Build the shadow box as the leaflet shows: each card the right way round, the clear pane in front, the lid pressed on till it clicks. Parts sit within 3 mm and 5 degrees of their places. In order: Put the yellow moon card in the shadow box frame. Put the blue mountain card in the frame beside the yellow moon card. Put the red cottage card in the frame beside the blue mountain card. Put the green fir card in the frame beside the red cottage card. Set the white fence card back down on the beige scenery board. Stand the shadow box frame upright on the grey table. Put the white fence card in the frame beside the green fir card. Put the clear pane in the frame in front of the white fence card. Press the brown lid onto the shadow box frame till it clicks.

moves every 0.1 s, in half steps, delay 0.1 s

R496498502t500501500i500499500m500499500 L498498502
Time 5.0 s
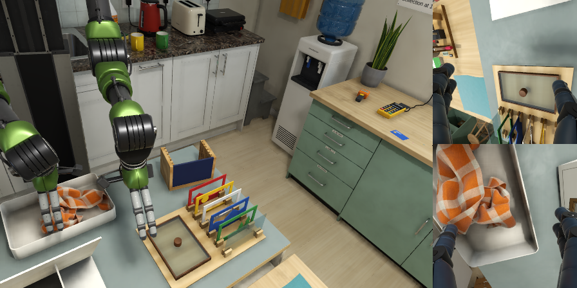C538 R416668383500600500540500408126t500425646i512574647m488574647e362587424 L477655366519588456465548581126t500575645i512426647m488426647e437592456

R496496492498496494500t500509500i500491500m500491500 L494498508
R494494478498488488500t500512500i500488500m500488500 L490498518
R488488454494478476500t500511500i500489500m500489500 L482500534
R478482436490466466500t500510499i500490499m500490499 L474504552
R466476424486454460500t500511500i500489500m500489500 L468504568498500498500
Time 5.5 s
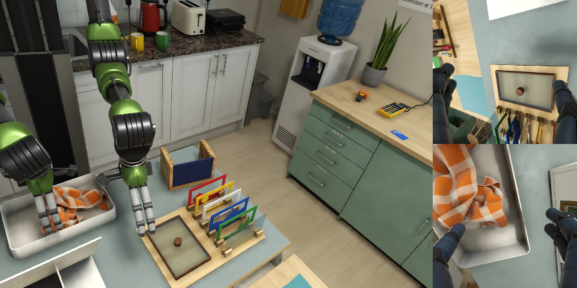C538 R416668380506600499545497411108t500436646i512562647m488562647e360587423 L476655368519588456465548581126t500575645i512426647m488426647e436594458

R456472422482444460500t500511500i500489500m500489500 L462502580496500498500
R444472430480438464500t500512500i500488500m500488500 L460498588492500496500
R432474442478436468500t500511500i500489500m500489500 L458494592490500496500
R420476458476434476500t500511500i500489500m500489500 L458490596488502496500
R410478472474432482500t500511500i500488500m500488500 L458486600488502494500
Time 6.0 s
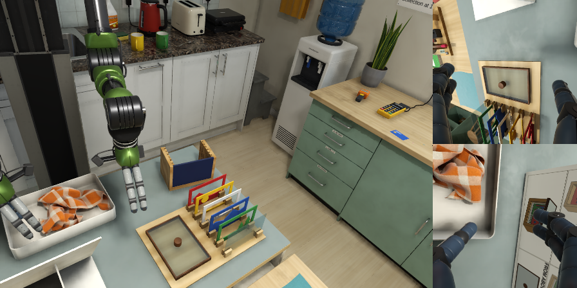C538 R406662363536593497573470439072t500455646i512544647m488544647e348595423 L467655385521585452466552578126t500575645i512426647m488426647e429607476

R400474484474432488500t500512500i500488500m500488500 L456482602486502494500
R390470492474432492500t500512500i500488500m500488500 L454478604484500492500
R386464498474432494500t500512500i500488500m500488500 L450472608482500492500
R384462502474430496500t500513500i500487500m500487500 L444468612480500492500
R384462508474430496500t500507500i500495500m500495500 L442462618478502492500
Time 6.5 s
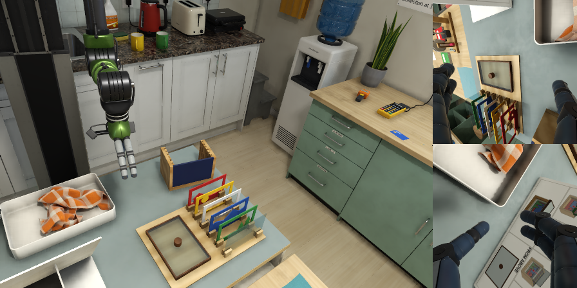C538 R385656359545589500588455486038t500472646i512527647m488527647e334605431 L458651406525579443470562572126t500575645i512426647m488426647e418616500

R382462512472428498500t500511497i500492498m500492498 L444456622476502490500
R388462518472430498500t500504500i500495500m500495500 L446450622474502490500
R396462522470434500500t500510497i500492498m500492498 L448446618474502490500
R414466522472444502500t500518492i500485495m500485495 L454448602478502492500
R434470518476456502500t500504499i500497499m500497499 L466456580484502494500
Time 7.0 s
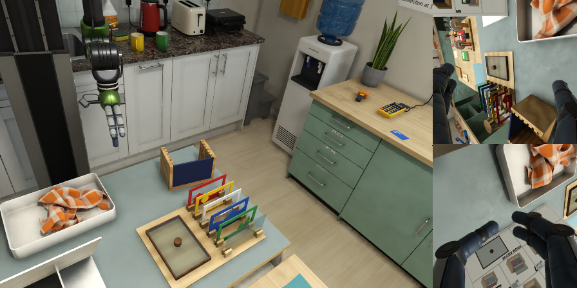C538 R362648362546589505581456539014t500485644i512516646m488516646e322612442 L446641430529566430475575561126t500575645i512426647m488426647e405615533

R458478510484470502500t500493503i500503502m500503502 L480470552
R478488504i500507503m500507503 L492484526
L498494510498500500500
hold
hold
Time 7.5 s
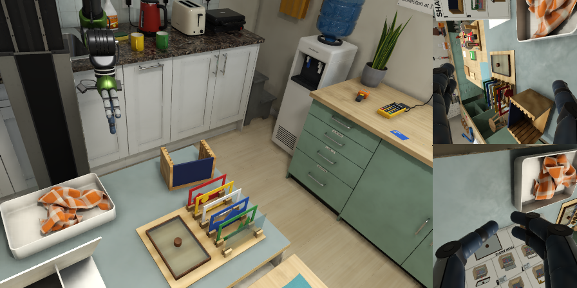C538 R355645363544589505573461556017t500482645i512516646m488516646e318614448 L442636439530561427477579557126t500575645i512426647m488426647e399610547

hold
hold
hold
R500498504
R500498504 L498500504
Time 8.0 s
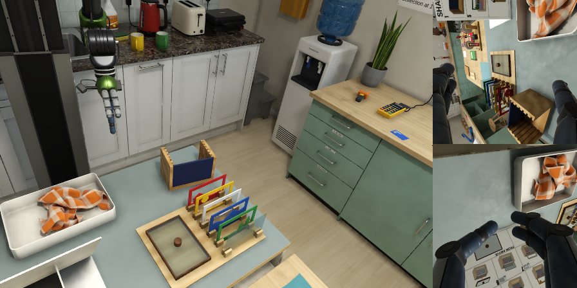C538 R355645363544589505573461556017t500482645i512517646m488517646e318614449 L442636439530561426477579557126t500575645i512426647m488426647e399610548

hold
L498498504
hold
hold
hold
B500501501
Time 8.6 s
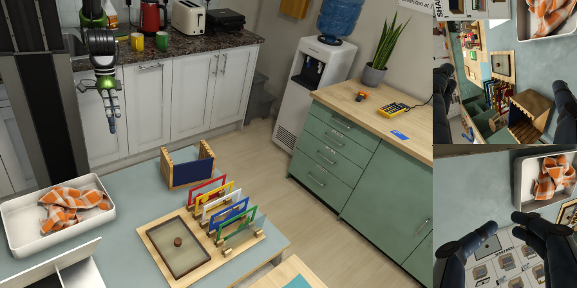C538 R355645363544589505573461556017t500482645i512517646m488517646e318614449 L442636439530561427477579557126t500575645i512426647m488426647e399610548

B502504507
B504510517
B507518529
B510526541
B512533551
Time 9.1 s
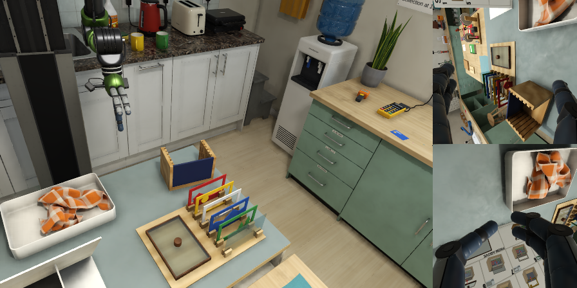C538 R368645364545589508570460560017t500482645i512517646m488517646e325614447 L450635444534561428474579555126t500575645i512426647m488426647e401610550

B514539561
B515544569
B517548575
B517550579
B517552582
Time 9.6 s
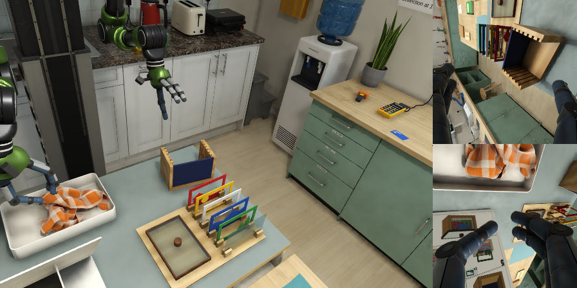C538 R425645374541589518554460574017t500482645i512517646m488517646e361614445 L487636472550561438462579548126t500575645i512426647m488426647e413610562

B517553583
B517553582
B517550580
B516547575
B515543569
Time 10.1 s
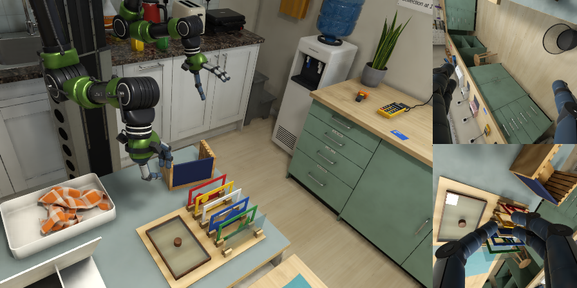C538 R489645405534590529530461587017t500482645i512517646m488517646e407614455 L520636517565561455450579535126t500575645i512426647m488426647e423610582

B514538560
B512532551
B509526541
B507519530
B504510517
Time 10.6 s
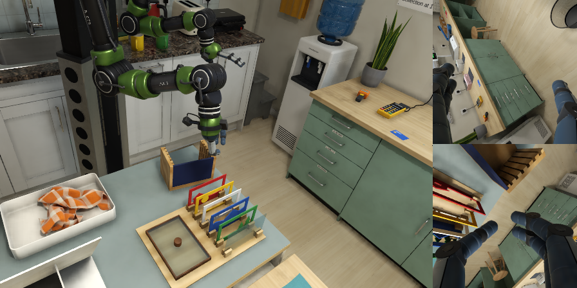C538 R525645435528590534514461591017t500482645i512517646m488517646e437614469 L534636550572561468444579524126t500575645i512426647m488426647e427610597

hold
hold
hold
hold
hold
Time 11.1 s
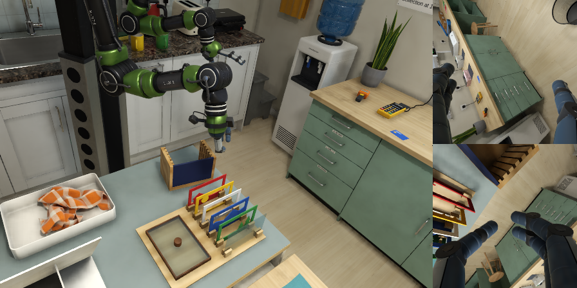C538 R527645437528589535512460591017t500482645i512517646m488517646e441614471 L534636552573561470444579524126t500575645i512426647m488426647e427610599

hold
hold
hold
hold
hold
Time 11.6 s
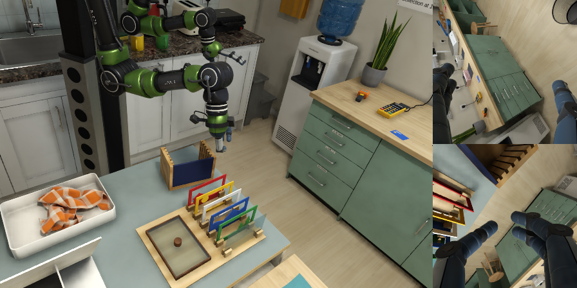C538 R528645438528590535512461591017t500482645i512517646m488517646e441614471 L535636553573561469444579523126t500575645i512426647m488426647e427610598

hold
hold
hold
R494504480490490502500
R488512456480478504500
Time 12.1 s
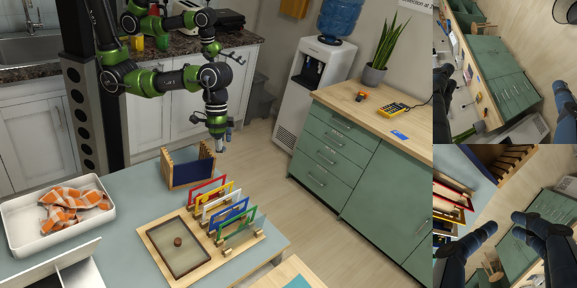C538 R527645438528590535512461591017t500482645i512517646m488517646e441614471 L535636553573561470444579524126t500575645i512426647m488426647e427610598

R484526422464460510500
R482540402452446518500
R480556390446436522500
R480564396448434526500
R482564418460444522500
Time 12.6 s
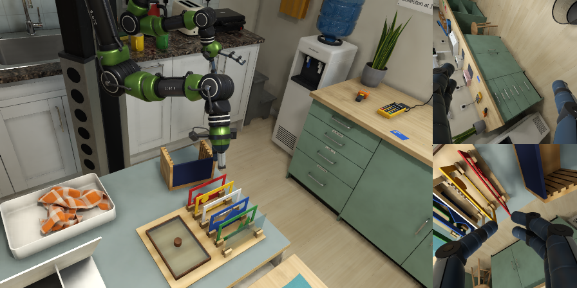C538 R525651422513598518487483598018t500482645i512517646m488517646e442614470 L535636553573561470444579524126t500575645i512426647m488426647e427610598

R488556446472462514500
R492538472484480508500
hold
R496506498
hold
